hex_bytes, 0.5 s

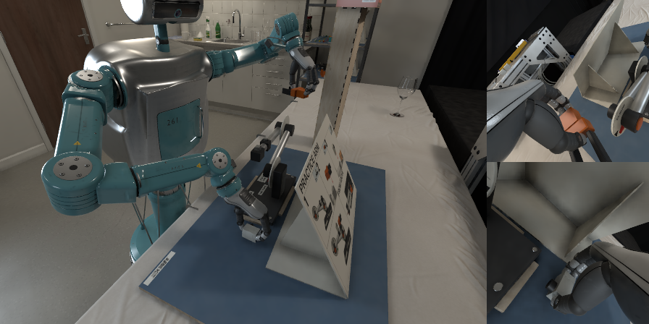R 31 517 472, 0 100 0, 88 0 -48, 37, tips 15 19 124, 21 71 126, 4 71 125. L 208 245 890, -1 100 0, -67 0 74, 45, tips 17 -18 124, 22 -77 125, 5 -78 125. Base. Camera 558, 1 53 85, 100 -1 0

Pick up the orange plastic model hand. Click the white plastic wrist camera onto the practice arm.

7637F47F480C7FB485C4C800800800800800800800800800800800800800800800AFB800800800800800800800800800800800800
